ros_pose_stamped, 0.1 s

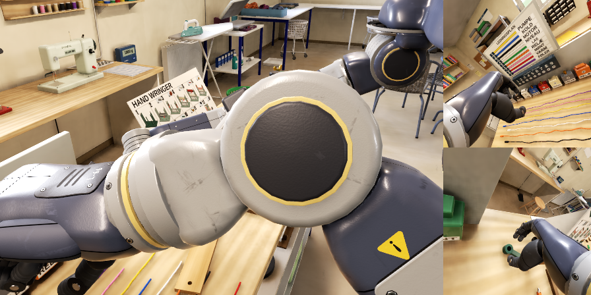R 681 -161 48, 0 0 -100, 64 -77 0, 42, tips 15 18 124, 24 75 125, 7 76 125, -10 40 66, -22 39 60. L 490 363 385, 43 0 -91, -91 0 -43, 21, tips 15 -22 124, 15 -72 125, 7 -44 74, -10 -41 65, -22 -39 59. Base. Camera 314 531 600, 15 -87 -47, -99 -16 0
right_pose: {position: {x: 0.6806, y: -0.1605, z: 0.0483}, orientation: {x: -0.940, y: -0.342, z: 0.001, w: 0.002}}
right_gripper: {position: 0.0424}
right_thumb: {thumb_x: 0.0150, thumb_y: 0.0180, thumb_z: 0.1242}
right_index: {index_x: 0.0236, index_y: 0.0751, index_z: 0.1252}
right_middle: {middle_x: 0.0065, middle_y: 0.0756, middle_z: 0.1255}
right_ring: {ring_x: -0.0098, ring_y: 0.0400, ring_z: 0.0665}
right_little: {little_x: -0.0215, little_y: 0.0388, little_z: 0.0599}
left_pose: {position: {x: 0.4898, y: 0.3631, z: 0.3854}, orientation: {x: -0.689, y: 0.691, z: -0.154, w: 0.154}}
left_gripper: {position: 0.0212}
left_thumb: {thumb_x: 0.0145, thumb_y: -0.0218, thumb_z: 0.1239}
left_index: {index_x: 0.0153, index_y: -0.0721, index_z: 0.1250}
left_middle: {middle_x: 0.0067, middle_y: -0.0439, middle_z: 0.0744}
left_ring: {ring_x: -0.0099, ring_y: -0.0407, ring_z: 0.0654}
left_little: {little_x: -0.0217, little_y: -0.0394, little_z: 0.0592}
base: {forward: 0.0000, left: 0.0000, turn_left: 0.000}

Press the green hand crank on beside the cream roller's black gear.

right_pose: {position: {x: 0.6810, y: -0.1597, z: 0.0275}, orientation: {x: -0.940, y: -0.342, z: 0.000, w: 0.002}}
right_gripper: {position: 0.0425}
right_thumb: {thumb_x: 0.0152, thumb_y: 0.0179, thumb_z: 0.1243}
right_index: {index_x: 0.0241, index_y: 0.0748, index_z: 0.1257}
right_middle: {middle_x: 0.0065, middle_y: 0.0748, middle_z: 0.1250}
right_ring: {ring_x: -0.0099, ring_y: 0.0400, ring_z: 0.0668}
right_little: {little_x: -0.0213, little_y: 0.0389, little_z: 0.0600}
left_pose: {position: {x: 0.4898, y: 0.3630, z: 0.3854}, orientation: {x: -0.689, y: 0.692, z: -0.154, w: 0.154}}
left_gripper: {position: 0.0210}
left_thumb: {thumb_x: 0.0146, thumb_y: -0.0212, thumb_z: 0.1239}
left_index: {index_x: 0.0153, index_y: -0.0719, index_z: 0.1250}
left_middle: {middle_x: 0.0067, middle_y: -0.0440, middle_z: 0.0746}
left_ring: {ring_x: -0.0099, ring_y: -0.0407, ring_z: 0.0653}
left_little: {little_x: -0.0212, little_y: -0.0392, little_z: 0.0592}
base: {forward: -0.0001, left: -0.0001, turn_left: 0.000}
